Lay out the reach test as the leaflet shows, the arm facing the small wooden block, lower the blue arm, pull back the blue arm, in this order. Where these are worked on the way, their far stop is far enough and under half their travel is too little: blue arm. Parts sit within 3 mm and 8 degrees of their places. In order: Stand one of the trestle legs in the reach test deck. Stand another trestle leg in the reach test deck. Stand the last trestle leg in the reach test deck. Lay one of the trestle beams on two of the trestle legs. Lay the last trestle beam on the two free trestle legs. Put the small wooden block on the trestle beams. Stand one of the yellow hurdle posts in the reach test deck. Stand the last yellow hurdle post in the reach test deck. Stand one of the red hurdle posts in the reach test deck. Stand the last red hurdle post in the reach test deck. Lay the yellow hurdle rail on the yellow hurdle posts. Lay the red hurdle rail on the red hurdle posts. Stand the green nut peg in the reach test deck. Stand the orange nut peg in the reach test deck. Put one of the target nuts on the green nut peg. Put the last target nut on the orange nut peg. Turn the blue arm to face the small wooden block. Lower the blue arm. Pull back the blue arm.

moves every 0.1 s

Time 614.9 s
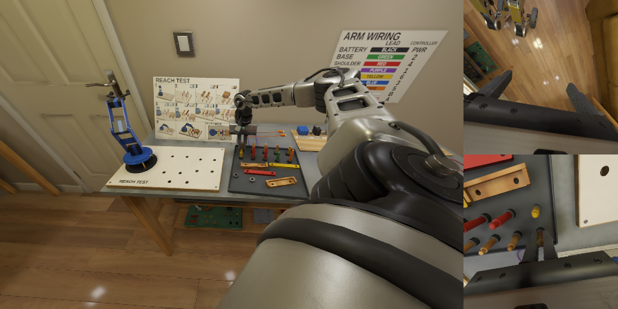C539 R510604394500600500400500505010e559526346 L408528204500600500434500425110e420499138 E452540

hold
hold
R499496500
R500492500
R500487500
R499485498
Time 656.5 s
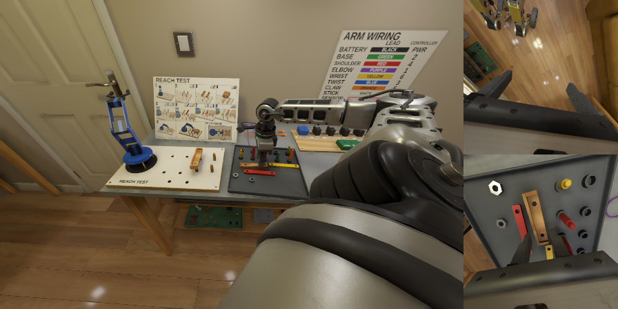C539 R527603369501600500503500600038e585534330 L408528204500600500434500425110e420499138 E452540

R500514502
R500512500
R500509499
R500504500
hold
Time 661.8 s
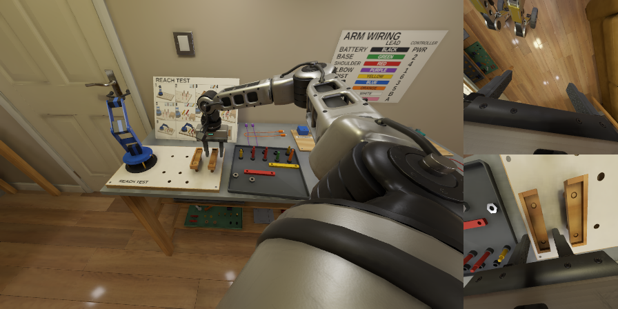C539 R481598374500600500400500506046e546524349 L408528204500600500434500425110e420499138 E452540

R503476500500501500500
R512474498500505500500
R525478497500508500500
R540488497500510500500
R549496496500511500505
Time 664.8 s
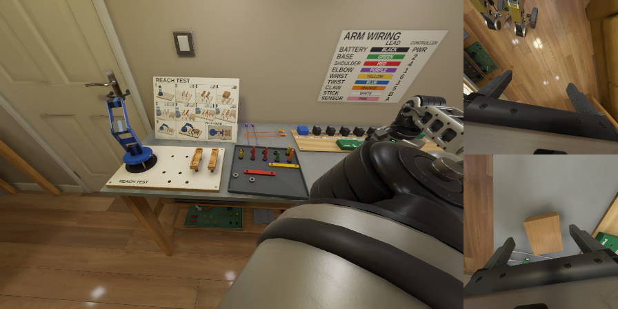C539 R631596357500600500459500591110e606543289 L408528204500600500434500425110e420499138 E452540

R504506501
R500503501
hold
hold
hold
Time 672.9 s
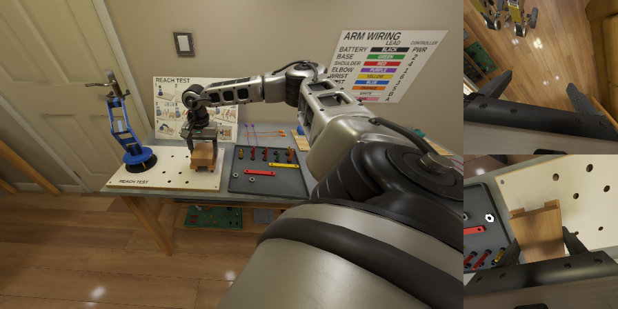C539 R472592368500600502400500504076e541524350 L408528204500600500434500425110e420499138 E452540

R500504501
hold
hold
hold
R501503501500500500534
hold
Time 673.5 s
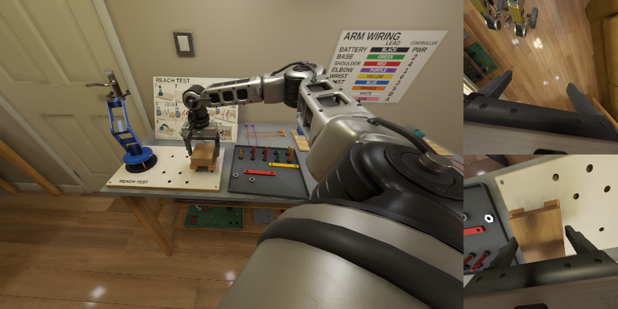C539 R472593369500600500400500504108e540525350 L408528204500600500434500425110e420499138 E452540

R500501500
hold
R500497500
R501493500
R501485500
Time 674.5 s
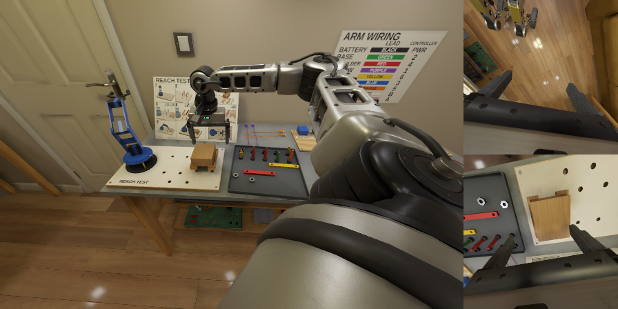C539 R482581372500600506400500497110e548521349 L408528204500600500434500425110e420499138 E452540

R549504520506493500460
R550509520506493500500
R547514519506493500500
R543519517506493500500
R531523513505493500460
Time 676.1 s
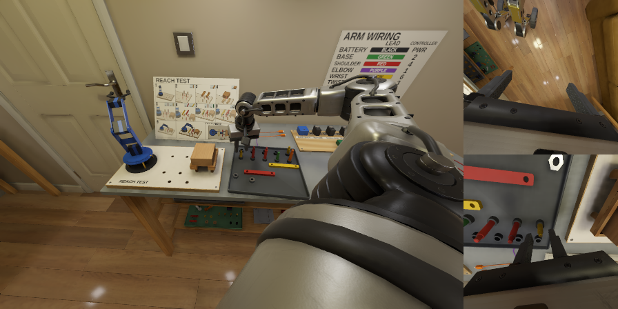C539 R508600383496598520402501479032e573530340 L408528204500600500434500425110e420499138 E452540

R501513500
R501507500
hold
hold
R500500499500500501468
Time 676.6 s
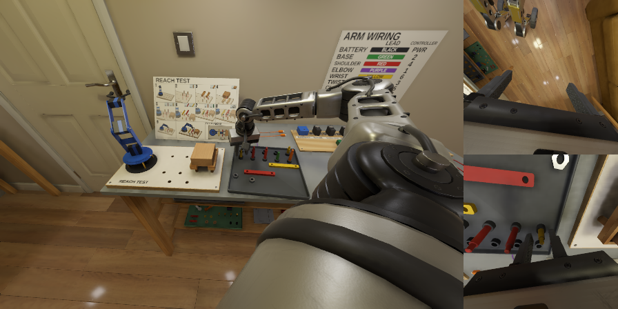C539 R509604383496598520402501479032e572530340 L408528204500600500434500425110e420499138 E452540

hold
R500500500
hold
hold
R500500500
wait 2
R500496500
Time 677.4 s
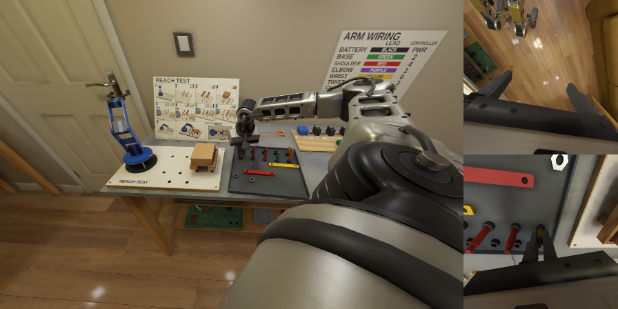C539 R509604383495598520402500479010e573530340 L408528204500600500434500425110e420499138 E452540

R500490500
R499481499
R499473499
R499465499
R497460499
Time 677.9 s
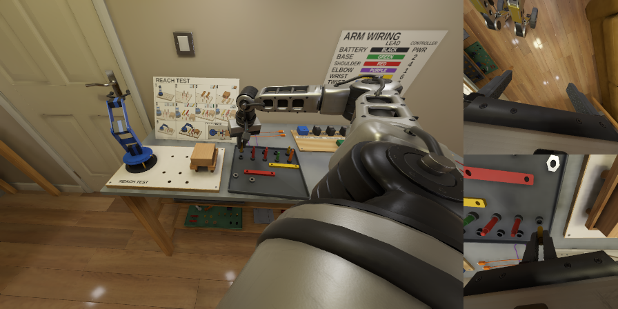C539 R508592383495598520402500479010e574529339 L408528204500600500434500425110e420499138 E452540

R484463500500500499500
R468470502e473485514
R455480501
R449488499
R447494498
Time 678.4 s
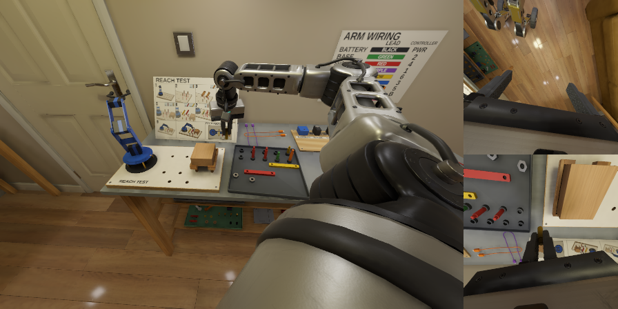C539 R493578383496598520402501479010e560522346 L408528204500600500434500425110e420499138 E452540

R447495499
R447498500
R447500501
R447503500
R446506499
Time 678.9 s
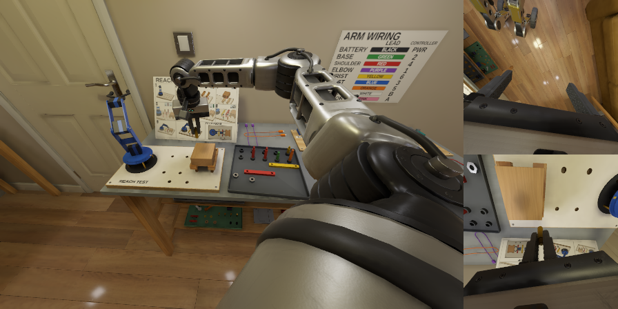C539 R461577382497598520402501479010e532519350 L408528204500600500434500425110e420499138 E452540

R445510500
R447515501
R457523501
R468529500
R483530500
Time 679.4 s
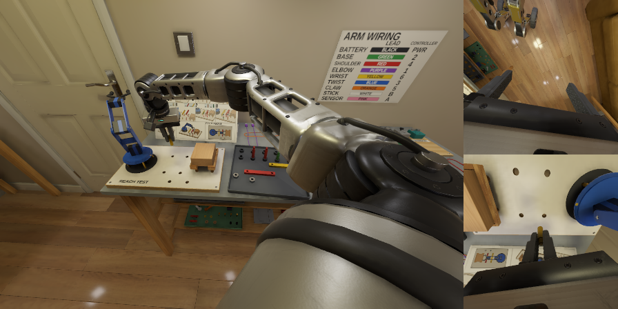C539 R436587382497598520402501479010e504525344 L408528204500600500434500425110e420499138 E452540

R495526500
R500519501
R500513501
R499509501
R499506501
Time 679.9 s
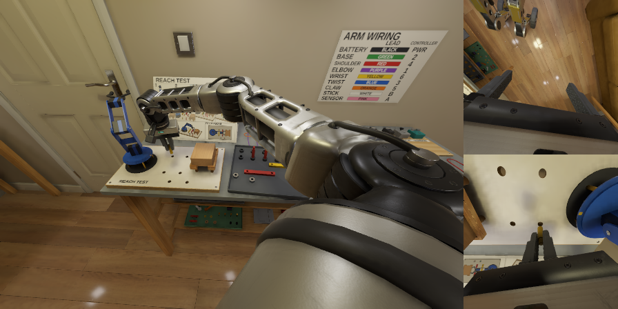C539 R434597382496598520402500479010e502530343 L408528204500600500434500425110e420499138 E452540

R500504501
R500503500
R500502500
R500502500
hold
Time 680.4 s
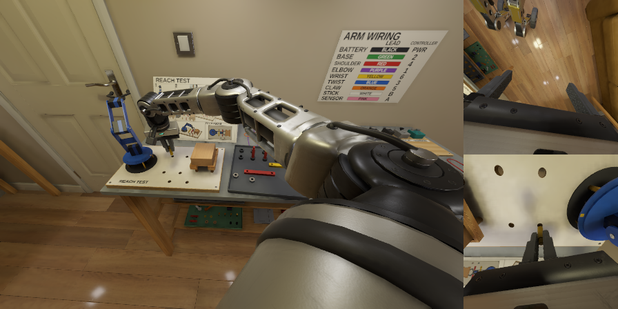C539 R434598382496598520402501479010e501531343 L408528204500600500434500425110e420499138 E452540

hold
hold
R501502500
R501505499
R501509499
R499510500
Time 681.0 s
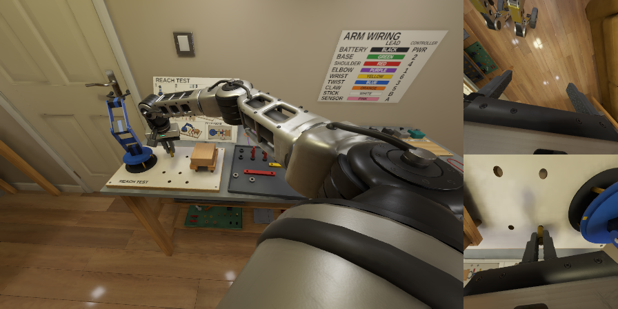C539 R434601382496598520402500479010e501532343 L408528204500600500434500425110e420499138 E452540

R499511500
R500512500
R500507500
hold
hold
R500504500
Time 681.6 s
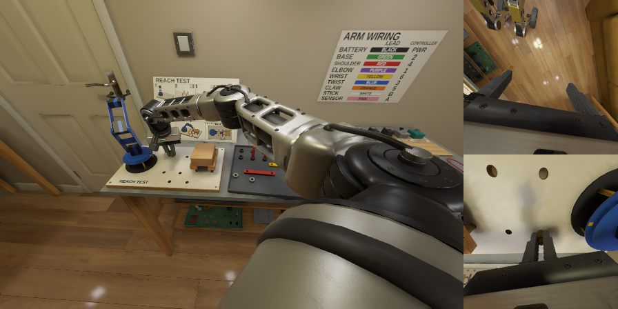C539 R434604382496598521402500479010e500534343 L408528204500600500434500425110e420499138 E452540

R499504500
hold
hold
hold
R499505500500500500522
hold
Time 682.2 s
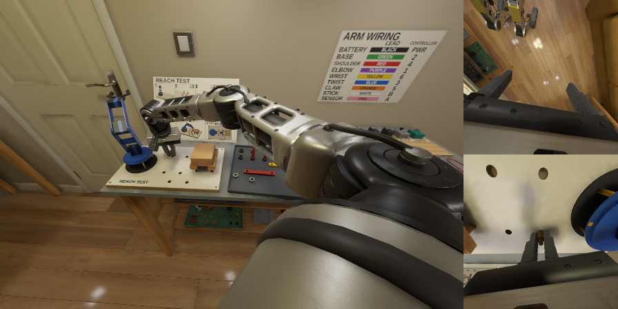C539 R434604382496598521402501479013e500535342 L408528204500600500434500425110e420499138 E452540

hold
R500499500500500501500
R500492500
R500480501
R500469501e503481502 Le500500500
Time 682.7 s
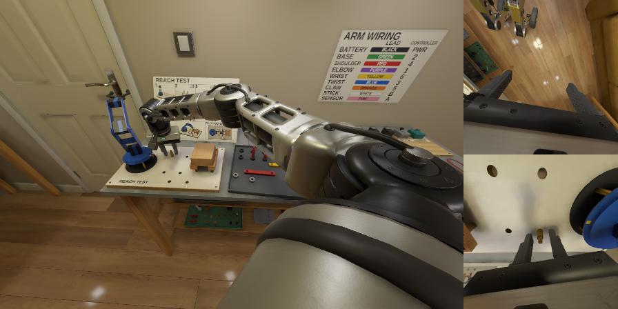C539 R434603382496598520402500479032e501533343 L408528204500600500434500425110e420499138 E452540

R500462500
R509463499500501500500
R526470499500504500500
R541480501500506500500
R549490503500506500500
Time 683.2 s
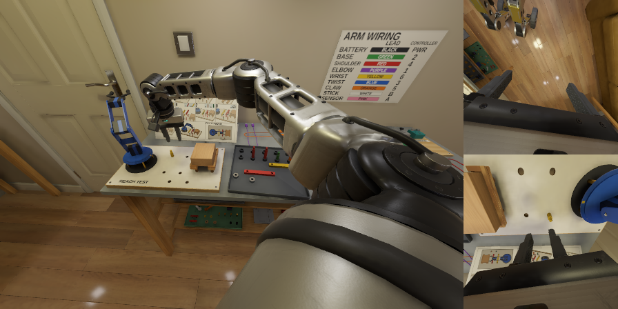C539 R444584382496598521401500484032e513522347 L408528204500600500434500425110e420499138 E452540

R553497504499506499500
R554500504499506499500
R554501503500506500500
R554501503500506500500
R554501502499506499500
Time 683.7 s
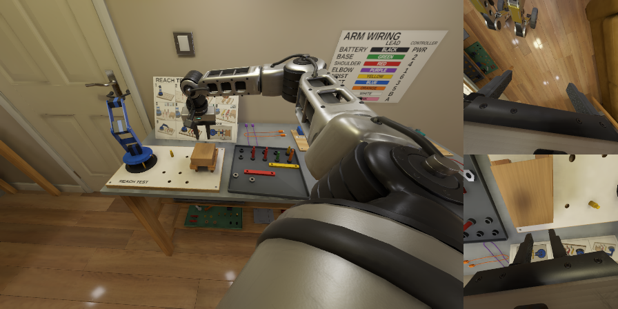C539 R470584384498598521400500494032e542522350 L408528204500600500434500425110e420499138 E452540

R554501502499506499500
R554501502500506500500
R554501503500506500500
R552502504500506499500
R552504504500506499500
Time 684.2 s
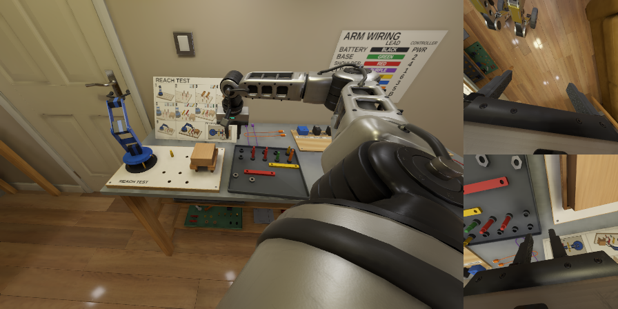C539 R502584386501598521400500506032e566526343 L408528204500600500434500425110e420499138 E452540

R552504502499506500500
R551504501500506500500
R551504501500506500500
R552505501500506499500
R553506503500506499500e525513474
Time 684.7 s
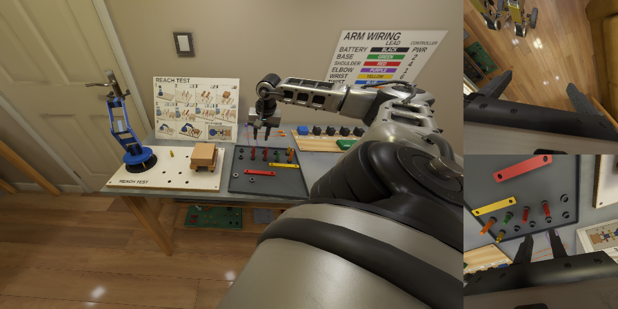C539 R531587387504598521402500517032e585532330 L408528204500600500434500425110e420499138 E452540

R553507504500506500500e522513476
R551508505500506500500e518511478
R547509504500506499500e514509481
R538510502500505500500
R529512500500504500500
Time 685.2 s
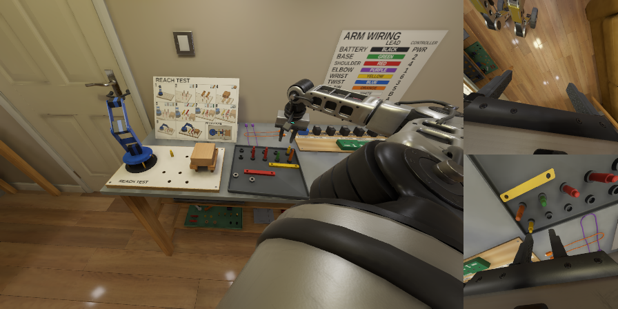C539 R557591389506598520404500528032e595537318 L408528204500600500434500425110e420499138 E452540

R518511500500503500500
R507508500
R501505501
hold
hold
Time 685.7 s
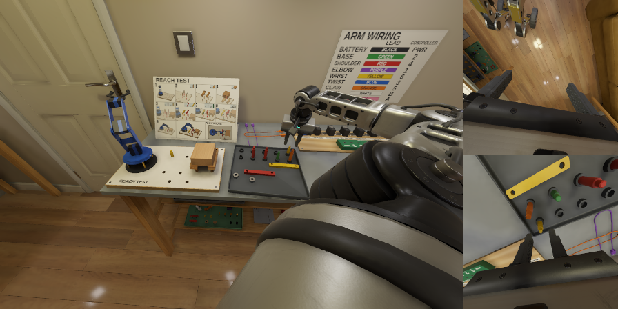C539 R562595389506598520405500530032e596538317 L408528204500600500434500425110e420499138 E452540

hold
R500510500
R501519501
R501520501
R501515500
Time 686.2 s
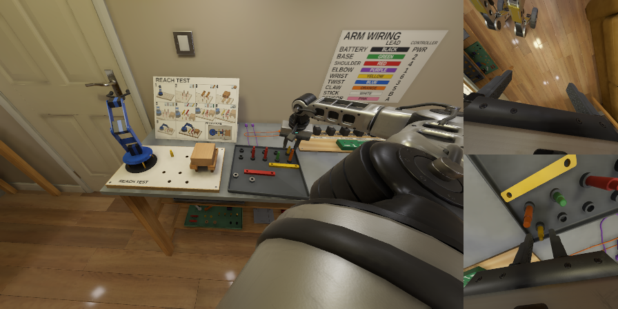C539 R562602389506598520405500530032e595537317 L408528204500600500434500425110e420499138 E452540

R501508500
hold
hold
R500500500500500500468
hold
R499500500
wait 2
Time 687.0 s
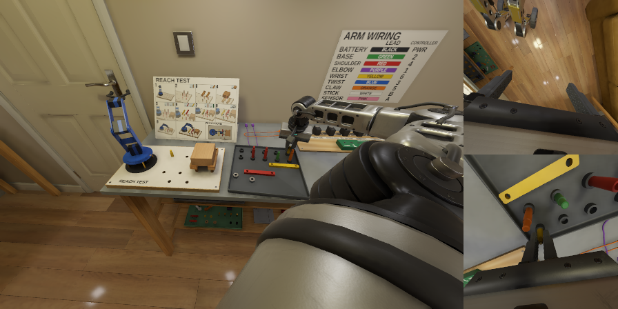C539 R562603389506598520405500530010e595537318 L408528204500600500434500425110e420499138 E452540

hold
hold
hold
R501496500
R501491500e501503498
R500483499e502504496
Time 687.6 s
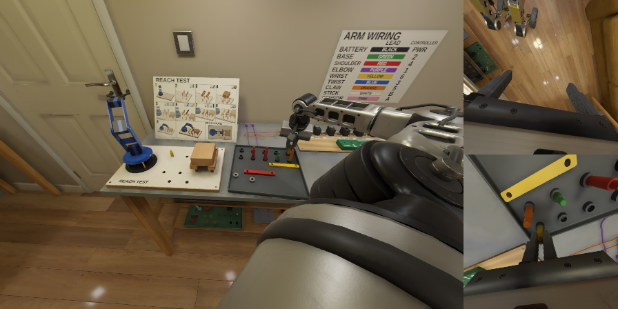C539 R562600389506598520405500530010e596537317 L408528204500600500434500425110e420499138 E452540

R498475499e501502498
R490470498500497500500e499498502
R479470496500493499500e497498505
R465475493500492499500e493497511
R454480490500492500500
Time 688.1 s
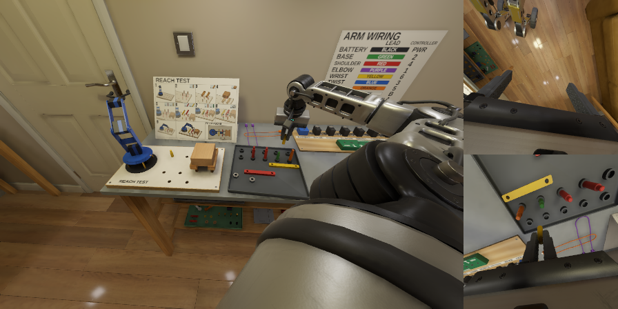C539 R550586387505598521402500521010e594537319 L408528204500600500434500425110e420499138 E452540

R449484488499492500500
R448486489499492500500
R447488488500492500500
R448489488500492501500
R448491488500492501500
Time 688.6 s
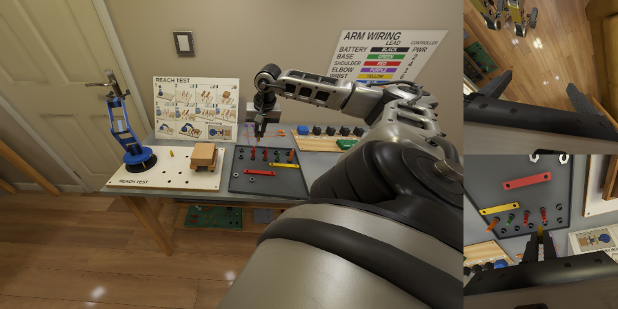C539 R522579380502598521400500506010e584531331 L408528204500600500434500425110e420499138 E452540

R448493488500492500500
R447494488500491500500
R447493489500491500500e463485522
R446494488499492501500e461482520
R445495487500492501500e458485518
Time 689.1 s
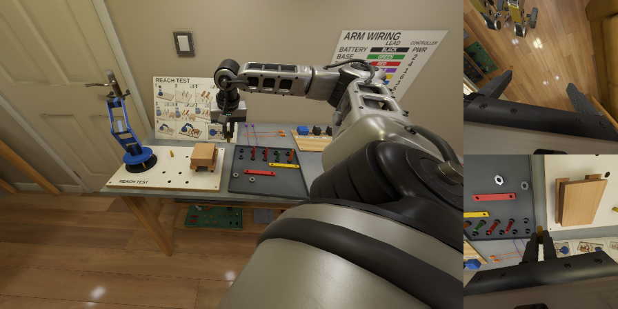C539 R492575373498598521400500490010e565524343 L408528204500600500434500425110e420499138 E452540

R446496486500492500500e457487515
R446497486500492500500
R446499487500492501500
R446502487500492501500
R446504488500492501500
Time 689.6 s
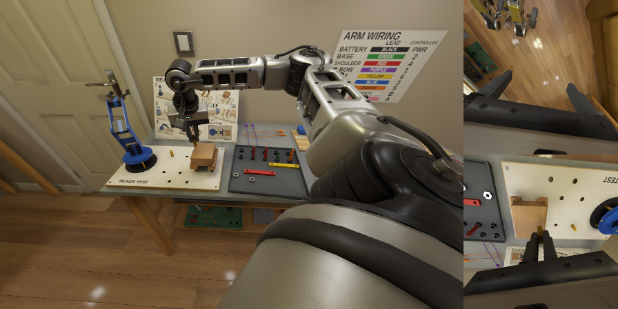C539 R462575366495598520403500475010e540518349 L408528204500600500434500425110e420499138 E452540

R446506488500491500500
R448512488500491500500
R451518488500492501500
R459525489500492501500
R468531491501492501500
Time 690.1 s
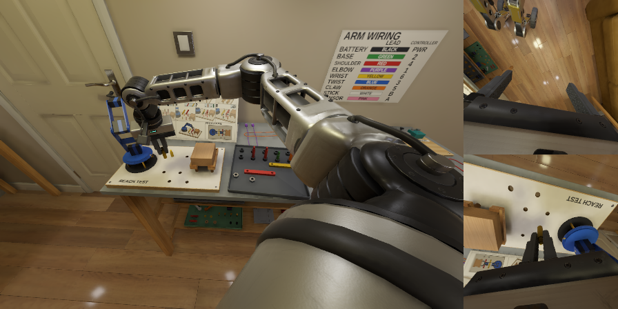C539 R437584359492598519408500460010e514521347 L408528204500600500434500425110e420499138 E452540

R480532495501493501500
R490528498500495500500
R497520501500497500500
R500513501
R501508501
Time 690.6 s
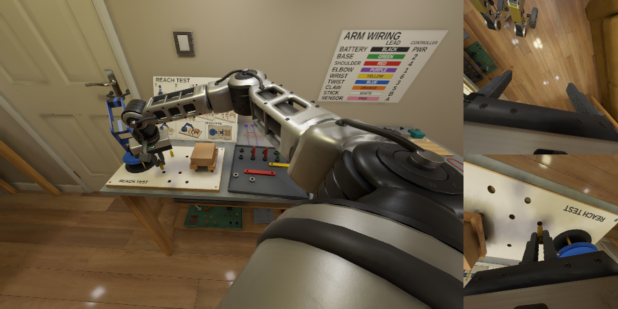C539 R433596358491598519411501454010e508527346 L408528204500600500434500425110e420499138 E452540

R501506501
hold
R500502501
R500502500
hold
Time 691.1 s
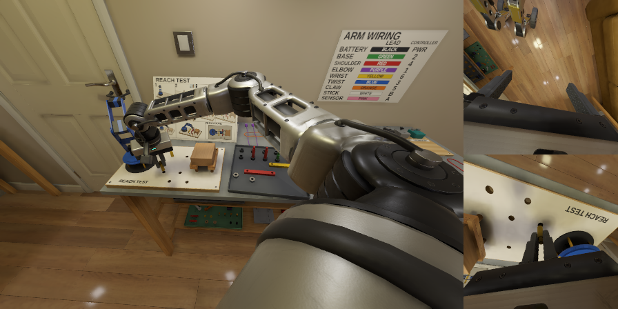C539 R433598359491598519411501454010e508528346 L408528204500600500434500425110e420499138 E452540

hold
hold
R499504500
R499507499
R500509499e498501499
R500510500
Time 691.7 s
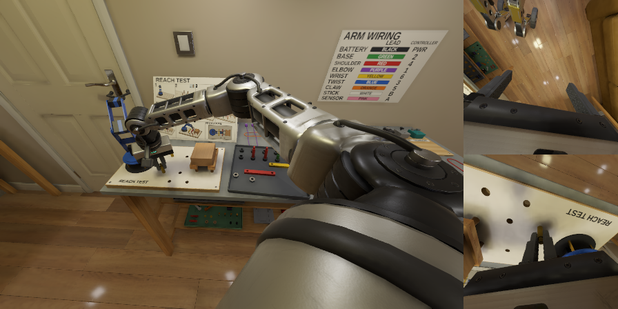C539 R432601358491598519411501454010e507529346 L408528204500600500434500425110e420499138 E452540

R500511500
R500512500
R500507500
hold
hold
R500504500500500500522
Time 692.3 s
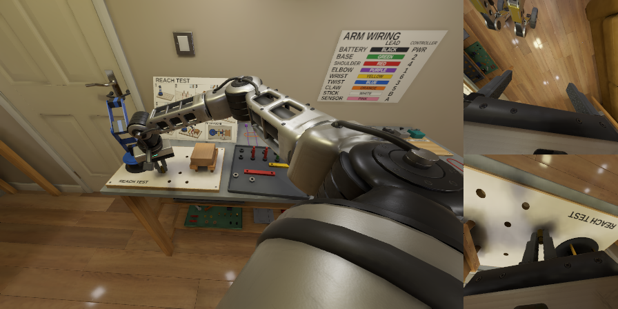C539 R432604359491598519411501454010e507531346 L408528204500600500434500425110e420499138 E452540

hold
R500503500
hold
R500497500
R500488500
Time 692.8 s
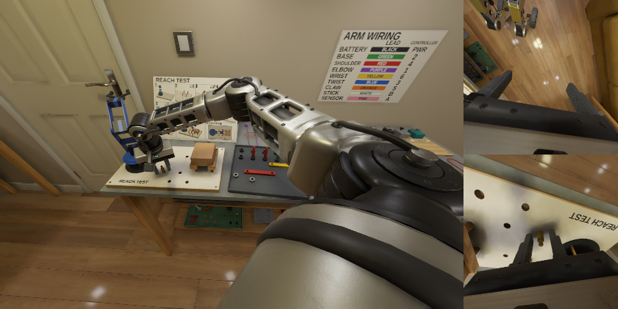C539 R432604358491598519411501454032e507531346 L408528204500600500434500425110e420499138 E452540

R500476500
R501465500
R503461501499500500500
R516464504498502499500
R531472508498503499500
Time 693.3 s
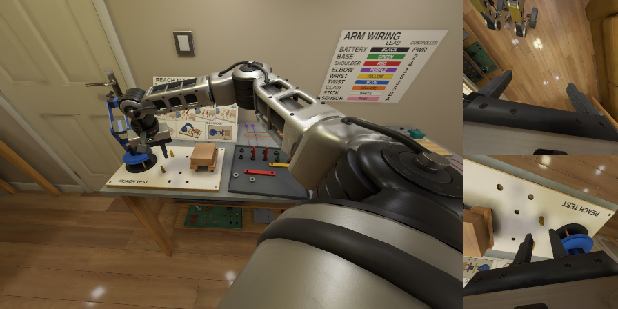C539 R436587359492598518411500455032e512523347 L408528204500600500434500425110e420499138 E452540

R542482513497504499500
R548491515497504498500
R551496515497504498500
R552497514497504499500e547497501
R551499513497504499500e546499498
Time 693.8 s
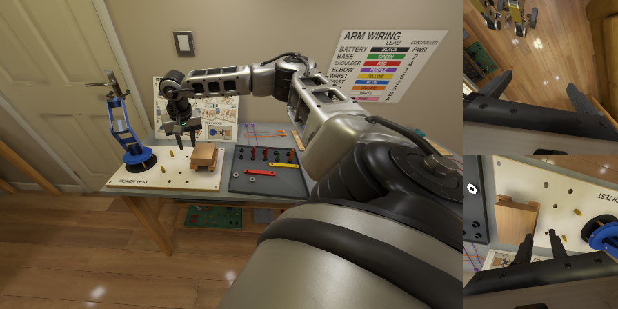C539 R461581367494599513407500462032e536520350 L408528204500600500434500425110e420499138 E452540

R550501512497504498500
R550503511496504498500
R550503510496504498500
R550503511497504498500
R549504513497504499500
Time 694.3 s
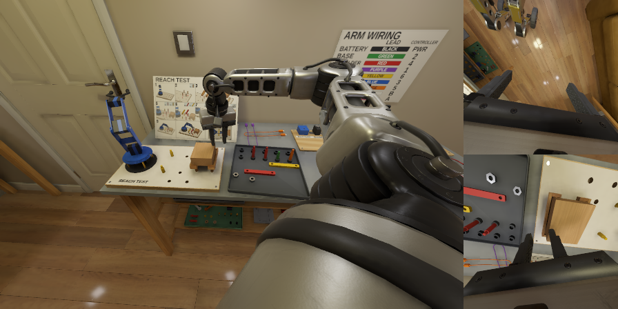C539 R489582373498600508405500469032e559524346 L408527204500600500434500425110e420499138 E452540

R550505513497504499500
R550506513497504499500
R547508511497504498500
R542510509497504498500
R532511507498504499500
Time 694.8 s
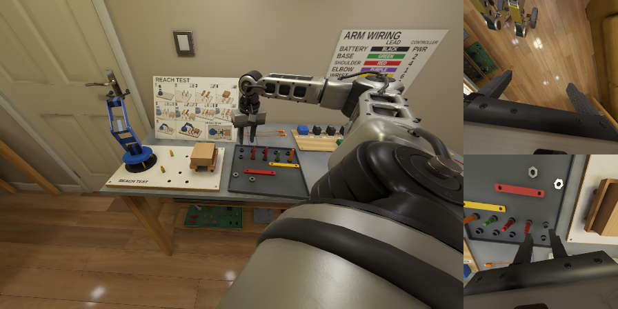C539 R515586379500600502403500476032e575529338 L408527204500600500434500425110e420499138 E452540

R523512505498503500500
R512510503
R504506502
R500503501
hold
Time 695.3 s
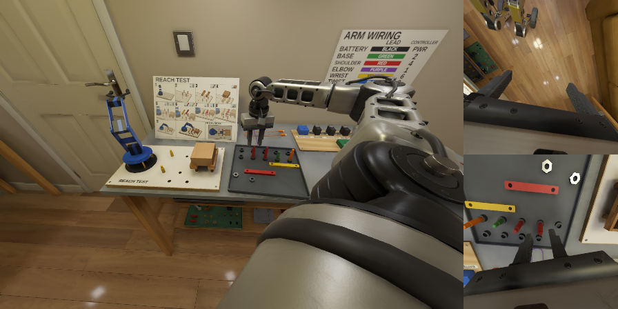C539 R521590381500600500402500479032e578530336 L408527204500600500434500425110e420499138 E452540

hold
hold
R500507500
R501515500
R502522500
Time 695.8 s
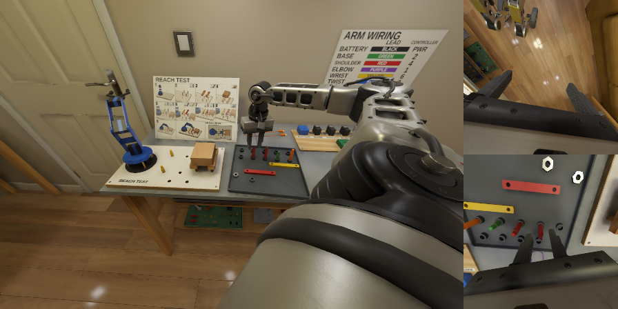C539 R521595381500600500402500479032e578530336 L408527204500600500434500425110e420499138 E452540

R501525500
R501522500
R501515501
R500508501
hold
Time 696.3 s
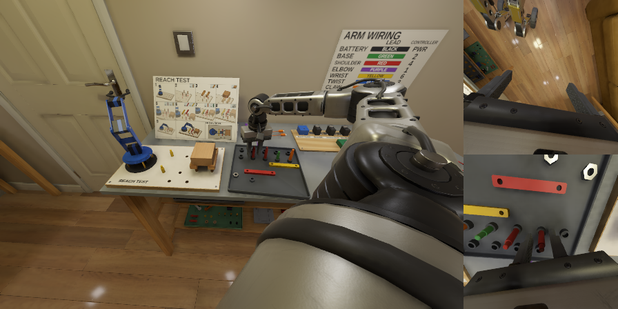C539 R522603381500600500402500479032e576531337 L408527204500600500434500425110e420499138 E452540

hold
R500499500500500500467
R500500500
hold
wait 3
R499496500
